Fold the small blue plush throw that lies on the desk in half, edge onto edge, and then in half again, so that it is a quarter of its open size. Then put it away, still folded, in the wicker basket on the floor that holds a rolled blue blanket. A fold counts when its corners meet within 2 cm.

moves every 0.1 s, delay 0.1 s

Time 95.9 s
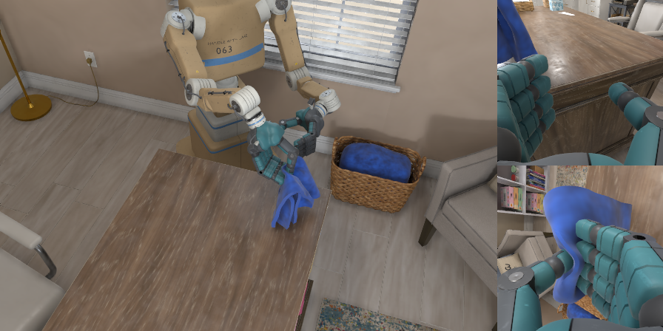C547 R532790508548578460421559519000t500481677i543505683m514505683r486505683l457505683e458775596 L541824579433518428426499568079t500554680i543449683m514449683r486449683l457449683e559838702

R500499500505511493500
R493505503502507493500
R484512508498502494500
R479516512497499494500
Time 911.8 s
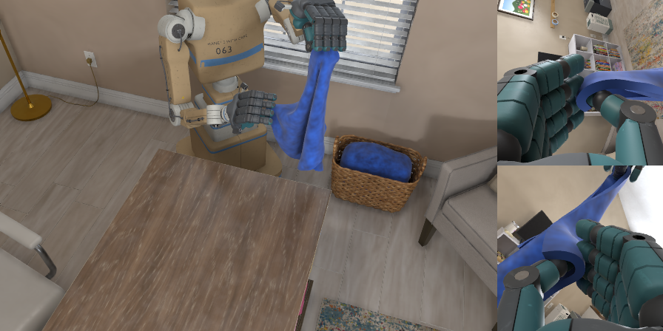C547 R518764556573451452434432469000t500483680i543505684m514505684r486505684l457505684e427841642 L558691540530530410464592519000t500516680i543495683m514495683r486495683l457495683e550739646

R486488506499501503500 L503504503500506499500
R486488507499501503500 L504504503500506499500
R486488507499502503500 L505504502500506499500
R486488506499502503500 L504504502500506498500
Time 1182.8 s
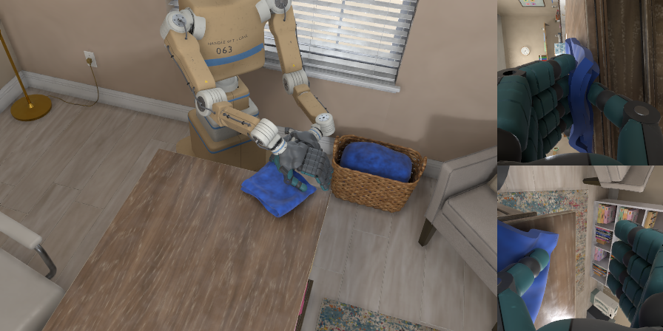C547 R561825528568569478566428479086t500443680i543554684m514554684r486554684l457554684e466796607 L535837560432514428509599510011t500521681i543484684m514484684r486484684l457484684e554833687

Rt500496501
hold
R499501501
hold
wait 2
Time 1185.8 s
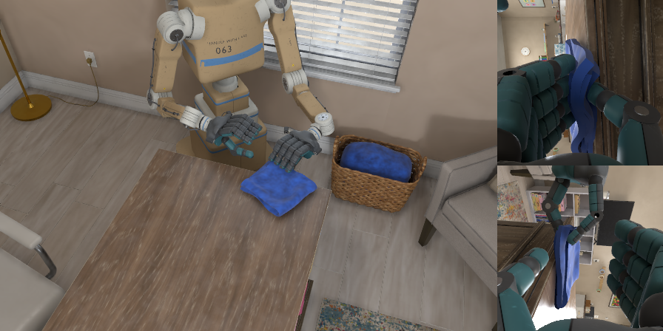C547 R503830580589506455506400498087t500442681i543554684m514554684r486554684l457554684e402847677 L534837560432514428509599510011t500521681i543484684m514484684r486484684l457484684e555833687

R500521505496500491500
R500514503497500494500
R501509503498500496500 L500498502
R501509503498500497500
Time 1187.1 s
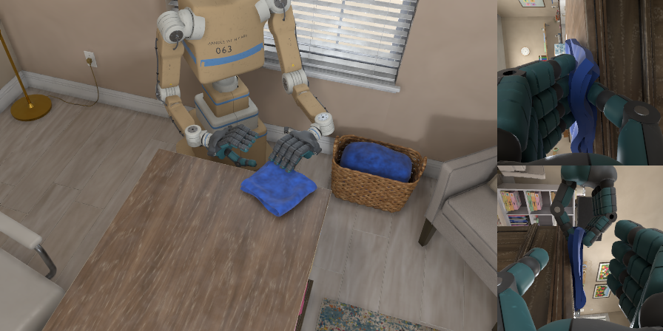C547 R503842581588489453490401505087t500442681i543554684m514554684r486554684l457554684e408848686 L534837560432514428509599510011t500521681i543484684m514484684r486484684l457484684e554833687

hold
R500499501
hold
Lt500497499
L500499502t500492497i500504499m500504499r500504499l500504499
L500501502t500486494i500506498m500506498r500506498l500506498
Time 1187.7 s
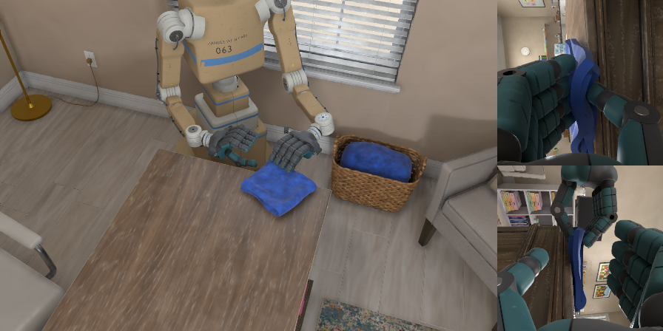C547 R503842581588489453490401505087t500442681i543554684m514554684r486554684l457554684e409848686 L534837560432514428509599510011t500521681i543484684m514484684r486484684l457484684e554833687

Lt500482492i500508497m500508497r500508497l500508497
hold
hold
L500497501
L500494501501500499500
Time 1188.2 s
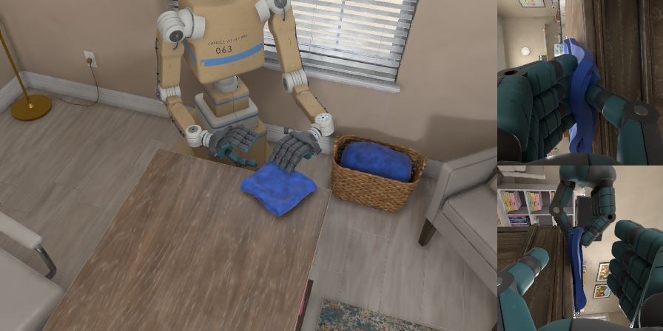C547 R503842581588489453490401505087t500442681i543554684m514554684r486554684l457554684e409848686 L534838561432514428509599510006t500518679i543486683m514486683r486486683l457486683e554833687

L500491501503500497500
L500488501504500496500
L499485501504500496500
L499484500504500496500
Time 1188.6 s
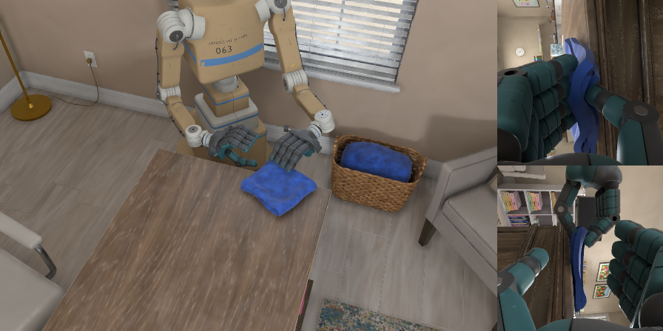C547 R503842581588489453490401505087t500442681i543554684m514554684r486554684l457554684e409848686 L534834560433520429513598514006t500518679i543486683m514486683r486486683l457486683e555832686

L499483500505500496500
L499484500505501495500
L499485501504500495500
L500487501504500496500
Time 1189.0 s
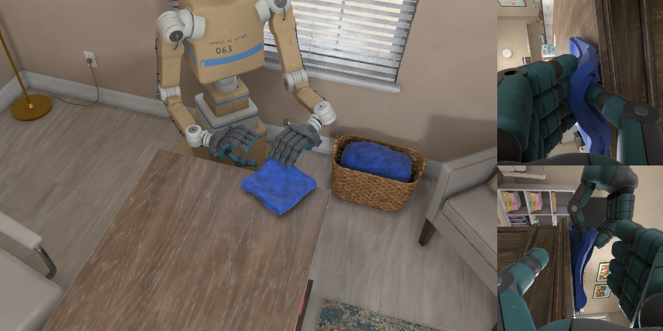C547 R503842581588489453490401505087t500442681i543554684m514554684r486554684l457554684e409848686 L534828560434529430520596521006t500518679i543487683m514487683r486487683l457487683e555830683

L500489501503500497500
L500493501
hold
hold
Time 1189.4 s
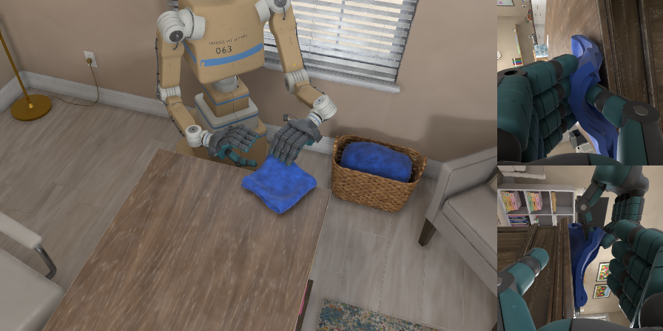C547 R503842581588489453490401505087t500442681i543554684m514554684r486554684l457554684e409848686 L534825560436534431523594525006t500518679i543487683m514487683r486487683l457487683e556828682

L500498501
hold
Rt500495501i500506501m500506501r500506501l500506501
Rt500486504i500519503m500519503r500519503l500519503
Rt500469502i500525502m500525502r500525502l500525502
Rt500470500i500532499m500532499r500532499l500532499
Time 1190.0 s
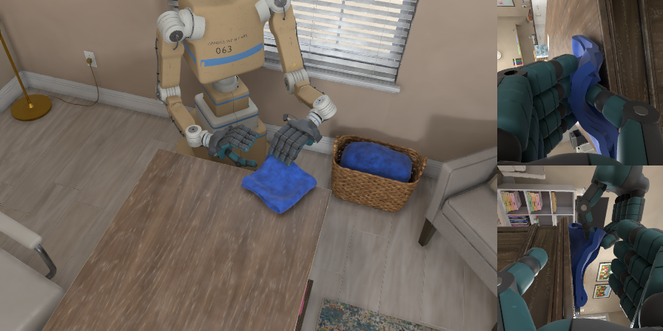C547 R503842581588489453490401505105t500434683i543566686m514566686r486566686l457566686e409848686 L534825560436534431523594524006t500518679i543487683m514487683r486487683l457487683e556828682

Rt500474497
Ri500514497m500514497r500514497l500514497
hold
hold
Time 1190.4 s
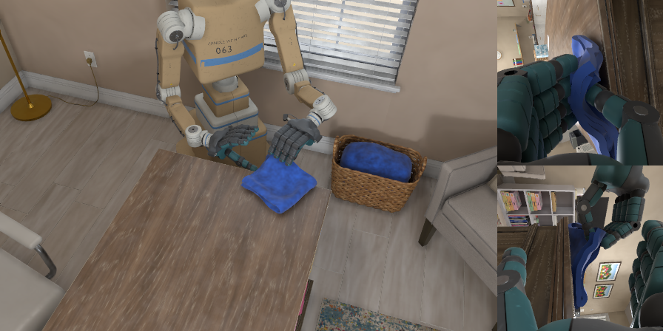C547 R503842581588489453490401505156t500406681i543592684m514592684r486592684l457592684e409848686 L534825560436534431523594524006t500518679i543487683m514487683r486487683l457487683e556828682

R504492495501500502500i500501500m500501500r500501500l500501500 L500500502
R508486489502500504500 L500501503499500501500
R510483486502501505500 L500503503498500502500
R511482486503501506500 L501504503498500502500
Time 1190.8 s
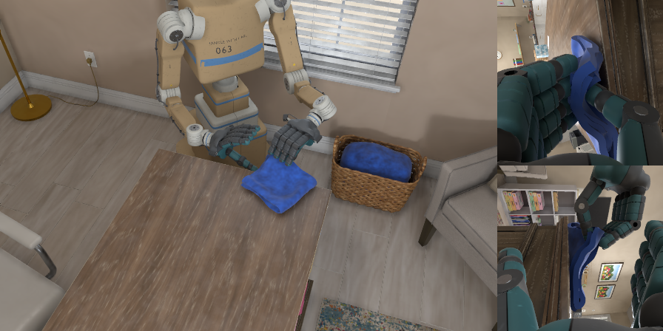C547 R506838578588493453494400503156t500404681i543593683m514593683r486593683l457593683e409849681 L534826560435532431522595523006t500518679i543487683m514487683r486487683l457487683e556829683

R511481486503501506500 L501504504497500503500
R510481485503502506500 L501504504497500503500
R510482485503502506500 L501506504497500502500
R511482485502502505500 L500505504497500502500
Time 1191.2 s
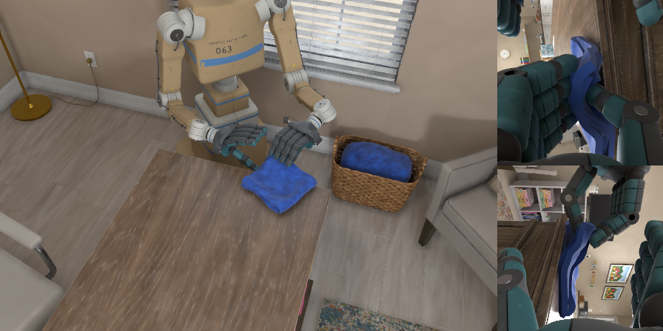C547 R510831571587503451503400498156t500404681i543593683m514593683r486593683l457593683e412848670 L534829561434527430518596520006t500518679i543487683m514487683r486487683l457487683e555831685

R513483486502501504500 L500505505497500503500
R515485487502501504500 L500504504497500503500
R515489489501501503500 L500505504497500503500
R514491492 L500504504498500502500
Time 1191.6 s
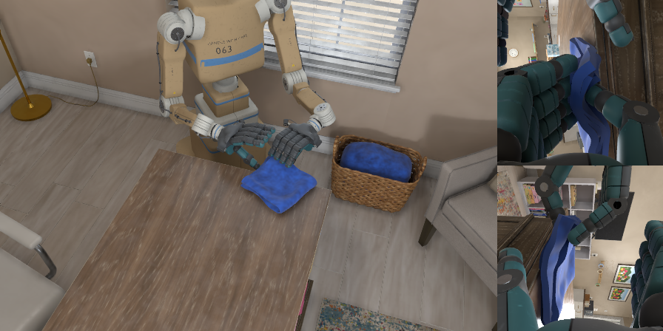C547 R516825564586510451509401495156t500404681i543593684m514593684r486593684l457593684e418847661 L534831562433521429514598515005t500518679i543487683m514487683r486487683l457487683e554833688

R511493495500500501500 L500503503498500502500
R508495497 L500501502
R506496498 L500501502499500501500
R506496497501500500500
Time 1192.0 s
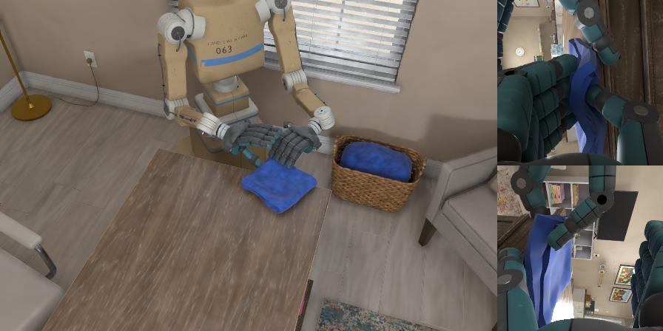C547 R520824561586512451511401495156t500404681i543593684m514593684r486593684l457593684e422847657 L534833563433517428512598513005t500518679i543487683m514487683r486487683l457487683e554834689

R507495497
R507495497500500501500
R507496497
R506496498
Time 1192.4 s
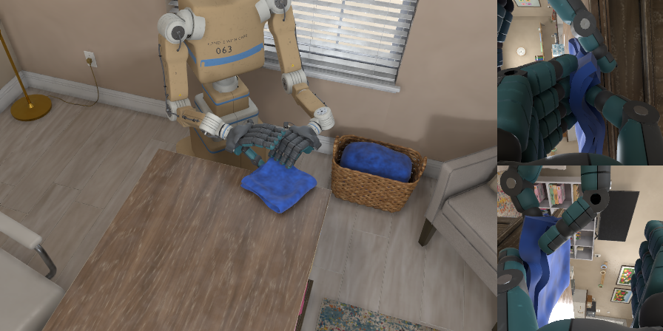C547 R523822559586513451511401494156t500404681i543593684m514593684r486593684l457593684e425846655 L534833563433517428511599513005t500518679i543487683m514487683r486487683l457487683e554834689

R504497499
hold
hold
Rt500500499
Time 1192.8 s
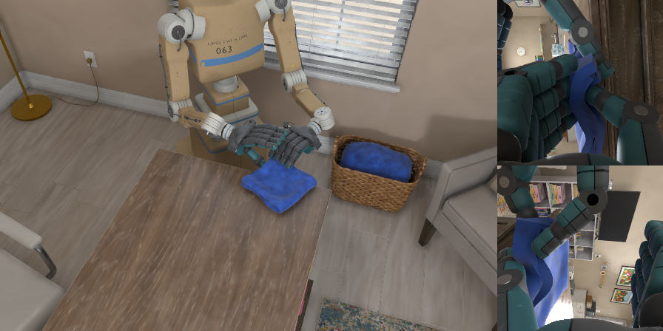C547 R525822558586513451512401494156t500404681i543593684m514593684r486593684l457593684e426846654 L534833563433517428511599513005t500518679i543487683m514487683r486487683l457487683e554834689

R499498502
R498497503499500497500
R496495504497500495500
R495494504495500493500t500499500
R494493505495500491500
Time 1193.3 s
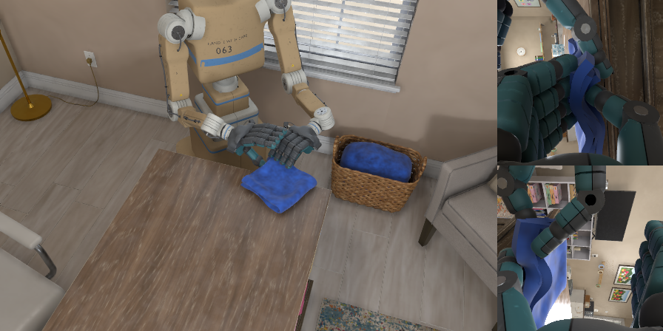C547 R524821559587507450507400497156t500404680i543593684m514593684r486593684l457593684e424847657 L534833563433517428511599513005t500518679i543487683m514487683r486487683l457487683e554834689

R493494505495500490500
R493494506494500490500
R493494506494500491500t500501501
R494494505495500491500
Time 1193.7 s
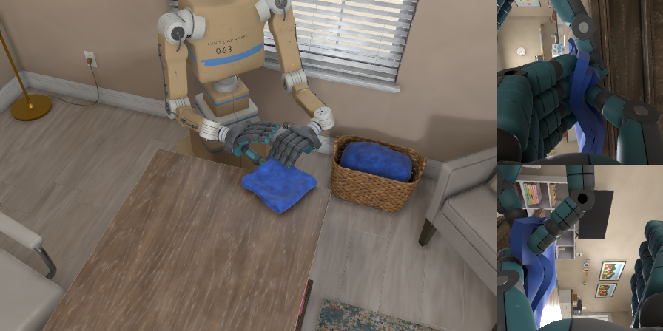C547 R520819561586491450492400505156t500402680i543593684m514593684r486593684l457593684e422848662 L534833563433517428511599513005t500518679i543487683m514487683r486487683l457487683e554834689

R495494504496499492500t500502501
R496496504497500493500
R498496503498500496500t500503501
R500497502
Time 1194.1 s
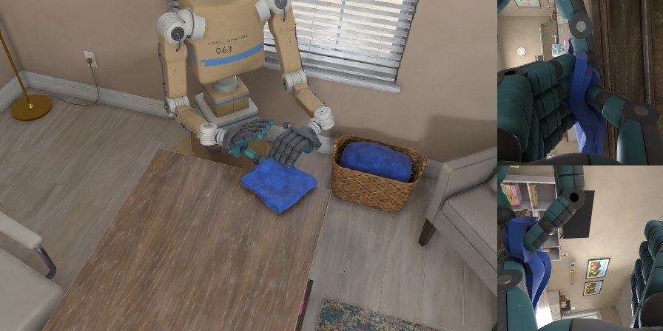C547 R518817562585479451482402510156t500403680i543593684m514593684r486593684l457593684e421848664 L534833563433517428511599513005t500518679i543487683m514487683r486487683l457487683e554834689

hold
hold
Lt500486494i500505498m500505498r500505498l500505498
Rt500503501 Lt500499498i500494500m500494500r500494500l500494500
L500498501t500519501i500483501m500483501r500483501l500483501
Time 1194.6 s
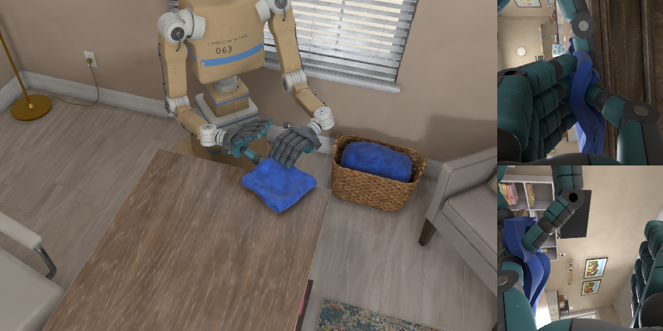C547 R518817562585479451482402511156t500403680i543593684m514593684r486593684l457593684e421848664 L534833563433517428511599513007t500518679i543485683m514485683r486485683l457485683e554834689

Lt500529501i500476501m500476501r500476501l500476501
Lt500531501i500480501m500478501r500478501l500480501
Rt500500501 Lt500521500i500482500m500481500r500482500l500482500
Rt500498500 Lt500511500m500489500
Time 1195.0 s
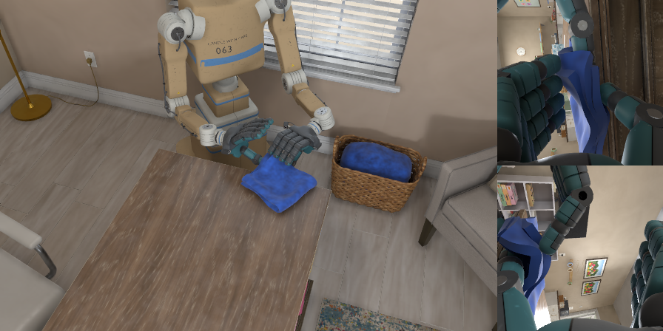C547 R518817562585479451482402511156t500405681i543593684m514593684r486593684l457593684e421848664 L534833563433517428511599513057t500544680i543461684m514461684r486461684l457461684e554834689

hold
Lm500498500
Lt500501500
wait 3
R500498501
L499499501
hold
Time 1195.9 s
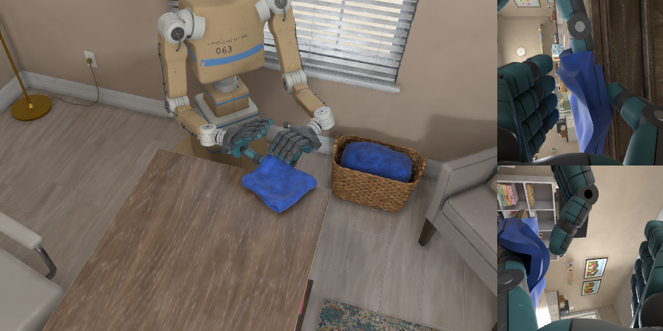C547 R518817562585479451482402511156t500403681i543593684m514593684r486593684l457593684e421848664 L534833563433517428511599513067t500548680i543455684m514455684r486455684l457455684e554834689

L500499500
L500500500
hold
L499500501
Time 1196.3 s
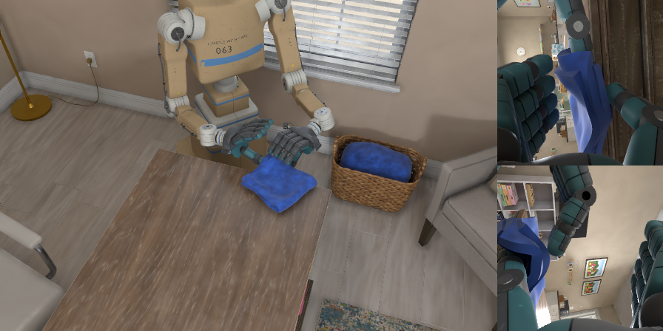C547 R518817562585479451482402511156t500404681i543593684m514593684r486593684l457593684e421848664 L534834562433517428511599513067t500548680i543455684m514455684r486455684l457455684e554834689

hold
L500500501
hold
L500499501
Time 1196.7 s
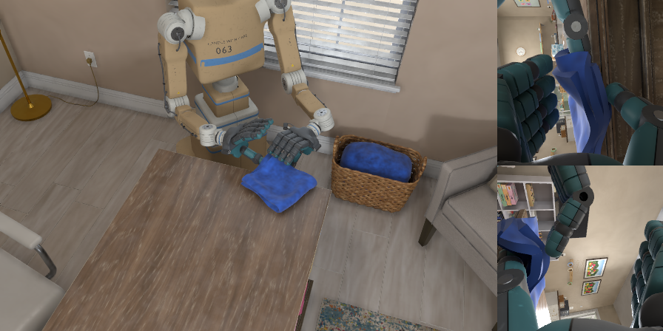C547 R518817562585479451482402511156t500404681i543593684m514593684r486593684l457593684e421848664 L534835562433517428511599513067t500548680i543455684m514455684r486455684l457455684e554834689

L499499501
L499499501
hold
hold
L500498501
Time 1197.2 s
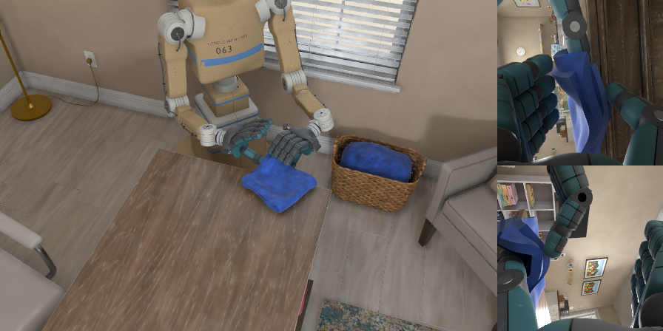C547 R518817562585479451482402511156t500404681i543593684m514593684r486593684l457593684e421848664 L533835562433517428511599513067t500548680i543455684m514455684r486455684l457455684e554834689

hold
hold
L499498501
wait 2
L500498501t500501500i500499500m500499500r500499500l500499500
Lt500507500i500494500m500494500r500494500l500494500
Lt500512500i500488500m500488500r500488500l500488500
L500498501t500513500i500487500m500487500r500487500l500487500
Li500491500m500491500r500491500l500491500
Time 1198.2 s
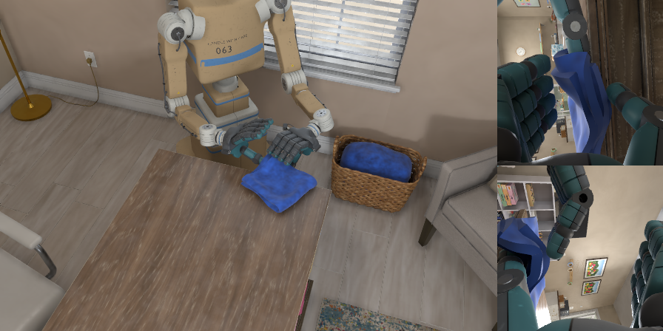C547 R518817562585479451482402511156t500404681i543593684m514593684r486593684l457593684e421848664 L533835562433517428511599513080t500554680i543448684m514448684r486448684l457448684e554834688

hold
L500498501
hold
hold
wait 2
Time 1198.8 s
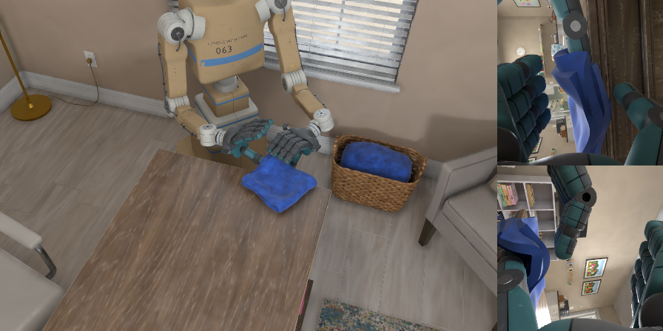C547 R518817562585479451482402511156t500404681i543593684m514593684r486593684l457593684e421848664 L533835562433517428511599513094t500561680i543442684m514442684r486442684l457442684e554834688

L499499500
hold
L499498500
L500498500
L500497499
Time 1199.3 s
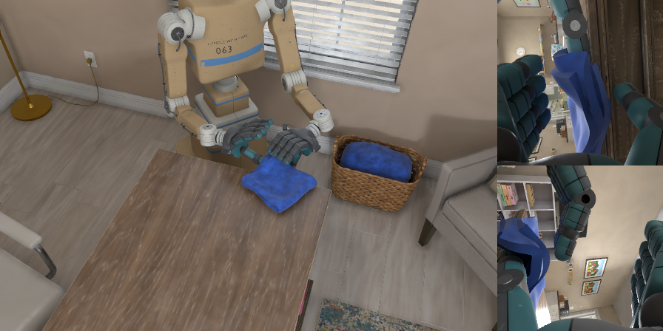C547 R518817562585479451482402511156t500404681i543593684m514593684r486593684l457593684e421848664 L533835561433517428511599513094t500561680i543441684m514441684r486441684l457441684e554833688

L500496497499500501500
L499496495498500501500
L499498494498500501500
L499498494498500502500
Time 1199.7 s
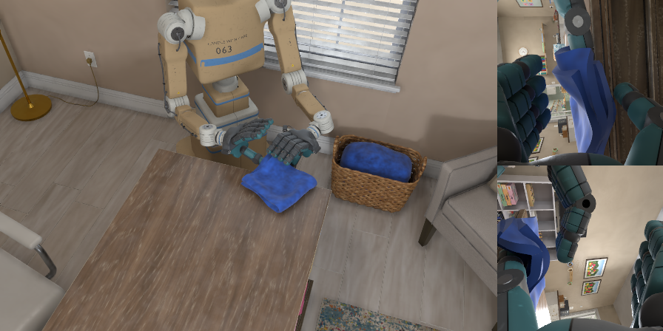C547 R518817562585479451482402511156t500404681i543593684m514593684r486593684l457593684e421848664 L533834559432515428510599511094t500561680i543441684m514441684r486441684l457441684e554832686

L500497494498500502500
L499497495498500502500
L499498496498500501500
L500496498
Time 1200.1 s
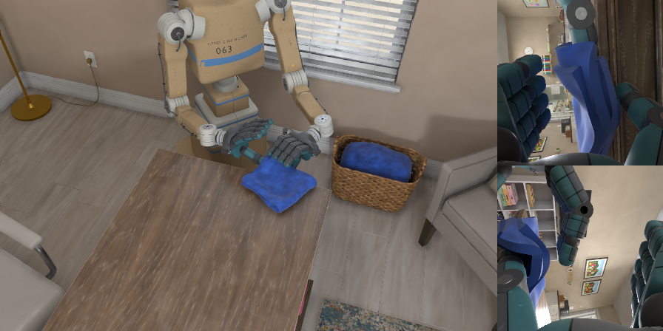C547 R518817562585479451482402511156t500404681i543593684m514593684r486593684l457593684e421848664 L532834556432511428507599508094t500561680i543441684m514441684r486441684l457441684e554830683

L500493500499500501500
L500491502
L501490502499500501500
L501490502
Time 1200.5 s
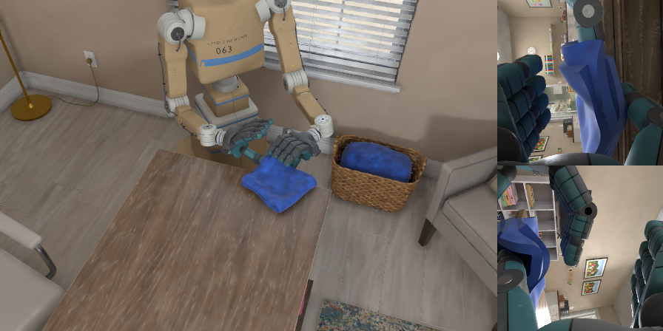C547 R518817562585479451482402511156t500404681i543593684m514593684r486593684l457593684e421848664 L533831555431509428506600507094t500561680i543441684m514441684r486441684l457441684e555830683

L500490502499500501500
L500491502
L500492502499500501500
L500494502
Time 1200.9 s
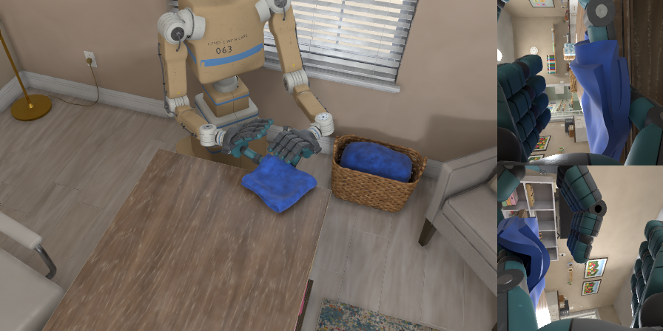C547 R518817562585479451482402511156t500404681i543593684m514593684r486593684l457593684e421848664 L533828556431507428505600506094t500561680i543441684m514441684r486441684l457441684e555830683

hold
hold
R502505503502502503500
R504512504504503507500
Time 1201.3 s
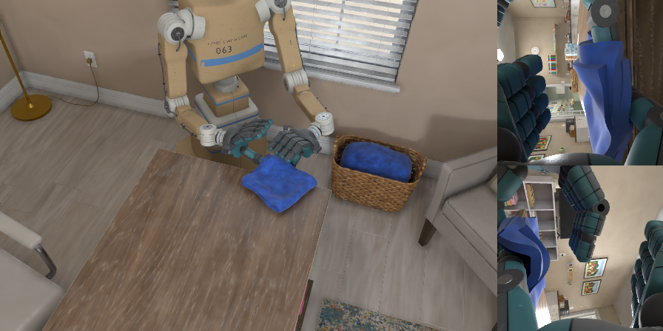C547 R518818563585481450483402510156t500404681i543593684m514593684r486593684l457593684e421848665 L533828556431507428505600505094t500561680i543441684m514441684r486441684l457441684e555830683

R502515508505503508500
R496515511504502508500
R488512516503500506500
R481508519502498503500
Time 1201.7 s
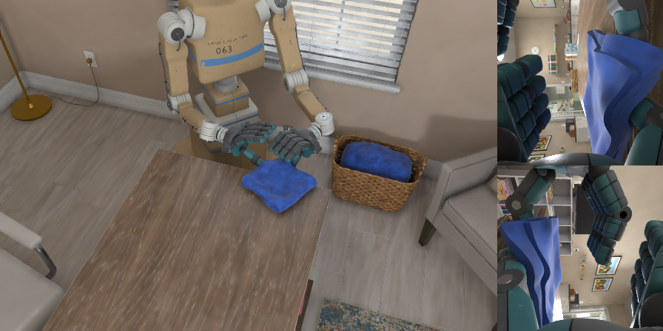C547 R517825567585493447494400504156t500404681i543593684m514593684r486593684l457593684e421849672 L533828556431507428505600505094t500561680i543441684m514441684r486441684l457441684e555830683

R479507521501497502500
R479507520500497501500
R482511519500497500500
R485514517499497499500
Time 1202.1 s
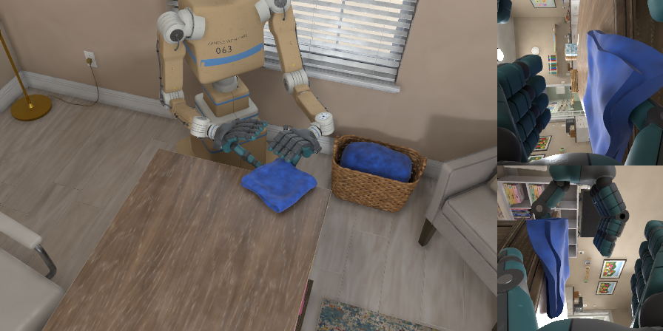C547 R508829576587496450496400502156t500404681i543593684m514593684r486593684l457593684e412849679 L533828556431507428505600505094t500561680i543441684m514441684r486441684l457441684e555830683

R488512514
R491510511499499499500
R493508509500499499500
R494507508500499499500
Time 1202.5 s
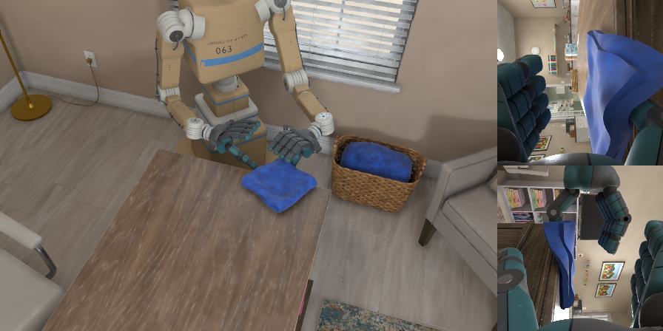C547 R503835580587494452495400503156t500404681i543593684m514593684r486593684l457593684e408848685 L533828556431507428505600505094t500561680i543441684m514441684r486441684l457441684e555830683

R494507508499499499500
R494506508499499499500
R497503505
hold
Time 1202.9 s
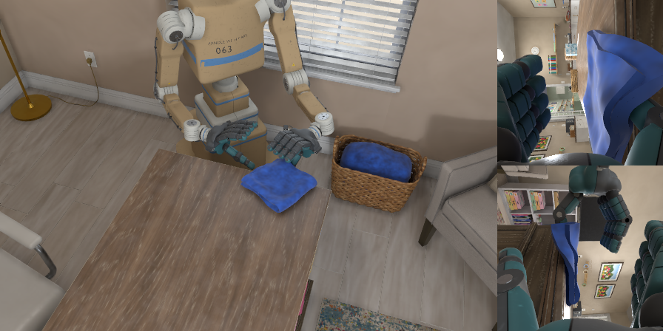C547 R501838583588492453493400504156t500404681i543593684m514593684r486593684l457593684e406848688 L533828556431507428505600505094t500561680i543441684m514441684r486441684l457441684e555830683

hold
hold
L501499501t500497500i500502500m500502500r500502500l500502500
L501500501t500495500i500505500m500505500r500505500l500505500
L501500501500499501500
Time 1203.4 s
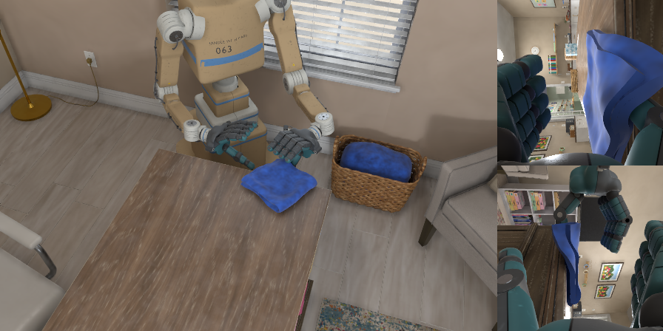C547 R501838583588492453493400504156t500404681i543593684m514593684r486593684l457593684e406848688 L533828556431507428505600505091t500560680i543443684m514443684r486443684l457443684e555830683

L500500502501499501500t500495500i500504500m500504500r500504500l500504500
L500500502501500501500t500495500i500505500m500505500r500505500l500505500
L500500501501500501500t500495500i500505500m500505500r500505500l500505500
L501500501501500501500t500495500i500505500m500505500r500505500l500505500
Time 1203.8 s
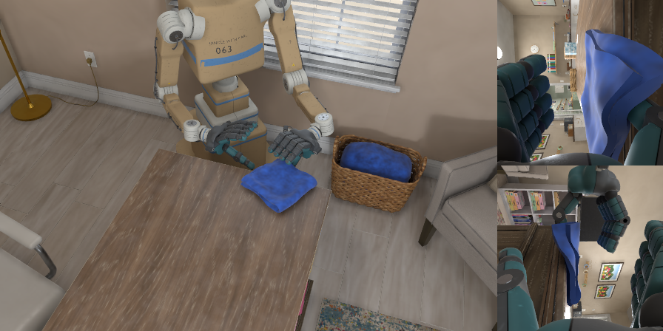C547 R501838583588492453493400504156t500404681i543593684m514593684r486593684l457593684e406848688 L533829556432507427503600507081t500556680i543449684m514449684r486449684l457449684e555830683

L501500501501500501500t500495500i500505500m500505500r500505500l500505500
L501500501501500501500t500495500i500505500m500505500r500505500l500505500
L500500502501500501500t500495500i500505500m500505500r500505500l500505500
L500500502501500501500t500495500i500505500m500505500r500505500l500505500
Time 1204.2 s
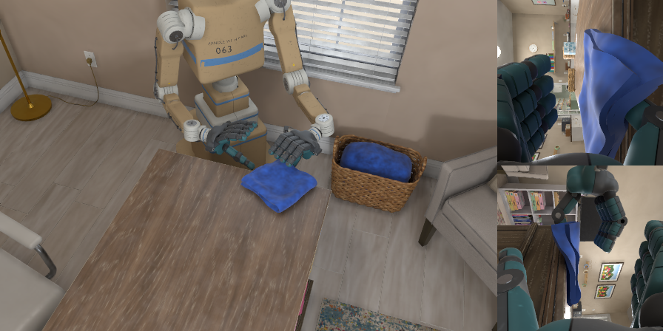C547 R501838583588492453493400504156t500404681i543593684m514593684r486593684l457593684e406848688 L533830555432507427502600509071t500551680i543454684m514454684r486454684l457454684e555830683

L501500502502500501500t500495500i500505500m500505500r500505500l500505500
L501500501502500501500t500495500i500505500m500505500r500505500l500505500
L501500501501500501500t500495500i500506500m500506500r500506500l500506500
L500500501501500501500t500495500i500506500m500506500r500506500l500506500
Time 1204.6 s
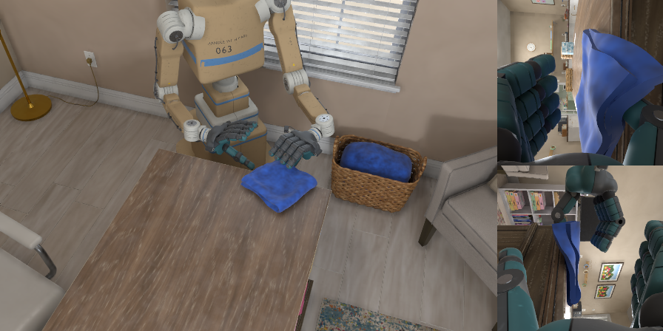C547 R501838583588492453493400504156t500404681i543593684m514593684r486593684l457593684e406848688 L534831555431508428500599511061t500547680i543460684m514460684r486460684l457460684e555829683

L500500502502499502500t500495500i500506500m500506500r500506500l500506500
Lt500495500i500506500m500506500r500506500l500506500
L501500502501500501500t500495500i500506500m500506500r500506500l500506500
L501500501501500501500t500495500i500506500m500506500r500506500l500506500
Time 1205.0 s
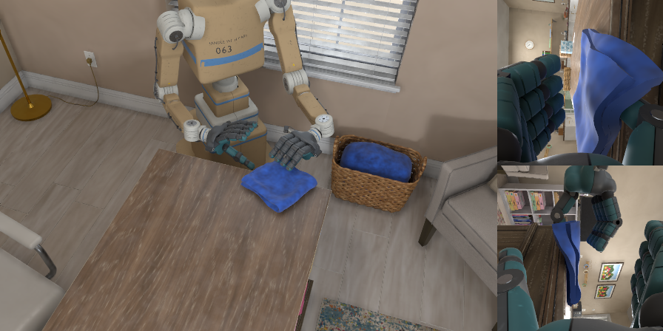C547 R501838583588492453493400504156t500404681i543593684m514593684r486593684l457593684e406848688 L534832556432508427498599514050t500543681i543467684m514467684r486467684l457467684e555830683

L500500501502500501500t500495500i500506500m500506500r500506500l500506500
L500500502502500501500t500495500i500506500m500506500r500506500l500506500
L500499502501500501500t500494500i500506500m500506500r500506500l500506500
L501500502501500501500t500494500i500506500m500506500r500506500l500506500
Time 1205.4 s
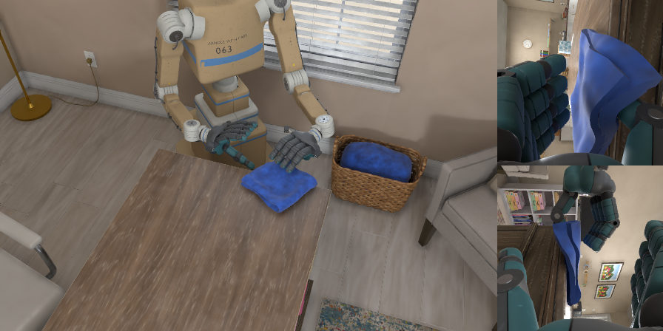C547 R501838583588492453493400504156t500404681i543593684m514593684r486593684l457593684e406848688 L534833555432509428496599516039t500538681i543474684m514474684r486474684l457474684e555830683

L500500502501500502500t500494500i500506500m500506500r500506500l500506500
L500500502502499502500t500494500i500506500m500506500r500506500l500506500
L500500502t500494500i500506500m500506500r500506500l500506500
L500500502501500501500t500494500i500506500m500506500r500506500l500506500
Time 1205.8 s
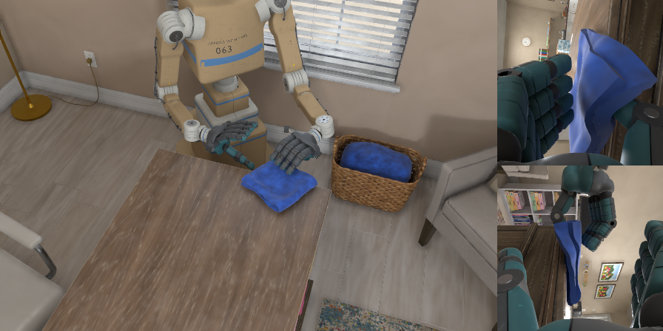C547 R501838583588492453493400504156t500404681i543593684m514593684r486593684l457593684e406848688 L534834556432510427494598518026t500532681i543481684m514481684r486481684l457481684e555830683

L500500502t500494500i500506500m500506500r500506500l500506500
L500500502501500501500t500494500i500506500m500506500r500506500l500506500
L500500502t500494500i500506500m500506500r500506500l500506500
L500500502501500501500t500494500i500506500m500506500r500506500l500506500
